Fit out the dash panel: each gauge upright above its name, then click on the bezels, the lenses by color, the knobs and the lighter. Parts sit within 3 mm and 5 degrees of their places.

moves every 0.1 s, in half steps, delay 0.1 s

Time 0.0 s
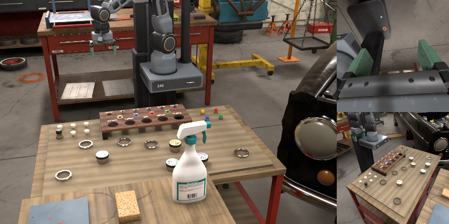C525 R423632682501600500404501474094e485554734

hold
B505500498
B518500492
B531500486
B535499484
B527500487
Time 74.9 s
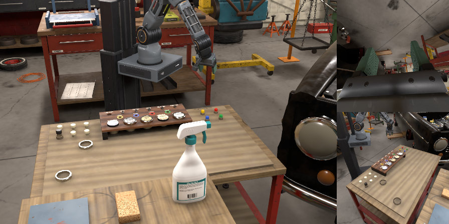C525 R557669732521590539412500547067e503564753

B472498552
R500500497 B475498546
B479499538
B484499528
R500500497 B489499520
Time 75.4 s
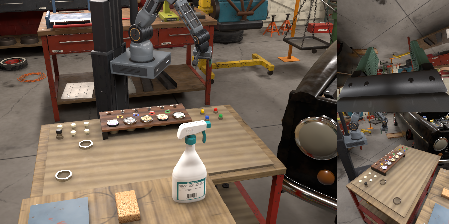C525 R553669756514590542405500530067e496564768

B494499513
R499500499 B499499504
B501499496
B500499490
R500500500 B500499483
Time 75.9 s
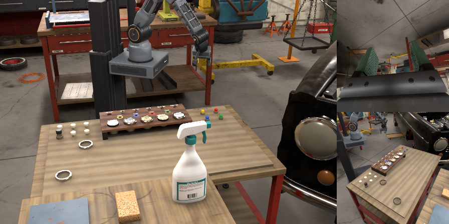C525 R552669759513590542404500528067e494564771

B500499476
B500499469
R499500499 B500499463
B500499458
B500499453
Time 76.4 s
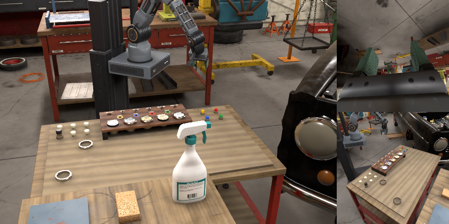C525 R547669747517590540408500539067e491564766

B500499448
B500499442
B500499438
B500499434
R499500499 B499499430
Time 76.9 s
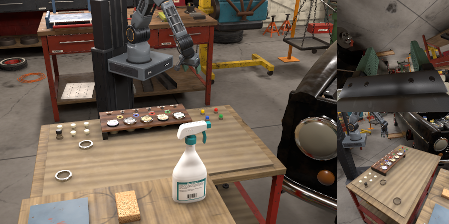C525 R534669726525590536418500557067e484564757

B499499426
B499499423
B500499421
B500499419
B499499417
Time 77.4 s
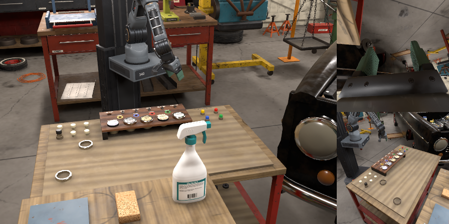C525 R510669704535590527438500578067e471564748

B499499416
B499499414
B499499414
B499499415
B499499416
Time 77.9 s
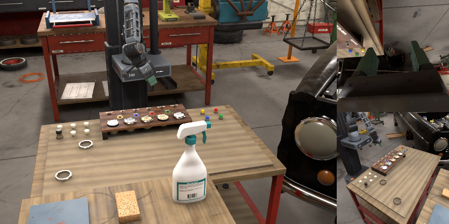C525 R477669688541590515466500594067e454564742

B499498417
B499498418
B499498421
B498498424
B498498427
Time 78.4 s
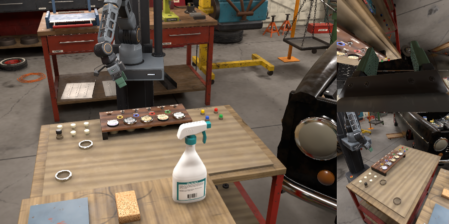C525 R442669683544590501496500600067e437564742

B499498429
B500498433
B499498439
B499498445
B499498449
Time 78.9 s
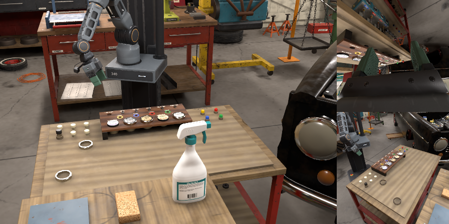C525 R414669688543590490521500598067e423564746

B500498453
R501500499 B500498459
B500498465
B499498472
B499498477
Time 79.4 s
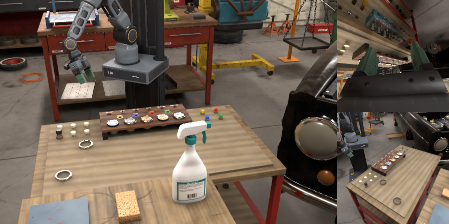C525 R397669694541590484536500593067e415564750

B500498483
R501500499 B500498489
B501498497
B505498506
B514498519
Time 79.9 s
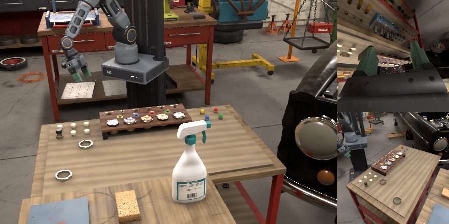C525 R393669696540590482541500591067e412564752

B523499538
R500500497 B532500558
R504500499 B540501573
B547503581
B551504588
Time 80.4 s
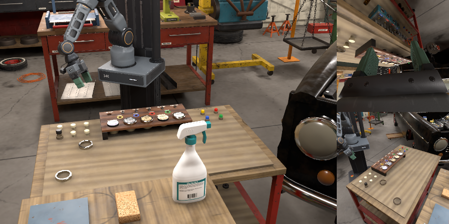C525 R400669676542590487529501596067e411564737

R501500499 B555505589
B556505588
B556506586
B553506582
B549505573
